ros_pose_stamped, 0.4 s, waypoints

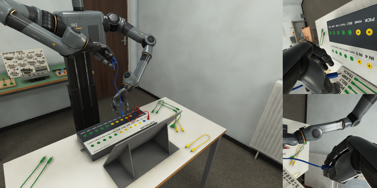R 461 -21 488, 62 40 -67, -54 84 0, 5, tips 17 37 124, 25 59 124, 6 58 125, -14 43 56. L 473 22 187, 75 -22 -63, 42 89 20, 42, tips 17 -16 124, 26 -75 125, 6 -75 125, -13 -40 67. Base. Camera 1216 -447 763, -68 57 -46, 63 77 2
right_pose: {position: {x: 0.4609, y: -0.0214, z: 0.4880}, orientation: {x: -0.255, y: 0.878, z: 0.113, w: 0.388}}
right_gripper: {position: 0.0046}
right_thumb: {thumb_x: 0.0170, thumb_y: 0.0375, thumb_z: 0.1235}
right_index: {index_x: 0.0246, index_y: 0.0589, index_z: 0.1244}
right_middle: {middle_x: 0.0056, middle_y: 0.0582, middle_z: 0.1250}
right_ring: {ring_x: -0.0135, ring_y: 0.0427, ring_z: 0.0563}
left_pose: {position: {x: 0.4732, y: 0.0218, z: 0.1873}, orientation: {x: 0.240, y: 0.870, z: -0.006, w: 0.431}}
left_gripper: {position: 0.0419}
left_thumb: {thumb_x: 0.0169, thumb_y: -0.0165, thumb_z: 0.1238}
left_index: {index_x: 0.0261, index_y: -0.0746, index_z: 0.1249}
left_middle: {middle_x: 0.0056, middle_y: -0.0751, middle_z: 0.1246}
left_ring: {ring_x: -0.0131, ring_y: -0.0403, ring_z: 0.0666}
base: {forward: 0.0000, left: 0.0000, turn_left: 0.000}

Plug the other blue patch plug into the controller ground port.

right_pose: {position: {x: 0.4606, y: -0.0211, z: 0.4882}, orientation: {x: -0.255, y: 0.878, z: 0.113, w: 0.388}}
right_gripper: {position: 0.0000}
right_thumb: {thumb_x: 0.0174, thumb_y: 0.0478, thumb_z: 0.1200}
right_index: {index_x: 0.0246, index_y: 0.0546, index_z: 0.1230}
right_middle: {middle_x: 0.0056, middle_y: 0.0531, middle_z: 0.1228}
right_ring: {ring_x: -0.0134, ring_y: 0.0423, ring_z: 0.0570}
left_pose: {position: {x: 0.4800, y: 0.0187, z: 0.1883}, orientation: {x: 0.239, y: 0.870, z: -0.007, w: 0.430}}
left_gripper: {position: 0.0332}
left_thumb: {thumb_x: 0.0170, thumb_y: -0.0214, thumb_z: 0.1232}
left_index: {index_x: 0.0261, index_y: -0.0715, index_z: 0.1244}
left_middle: {middle_x: 0.0056, middle_y: -0.0716, middle_z: 0.1241}
left_ring: {ring_x: -0.0132, ring_y: -0.0403, ring_z: 0.0667}
base: {forward: -0.0002, left: 0.0000, turn_left: 0.000}
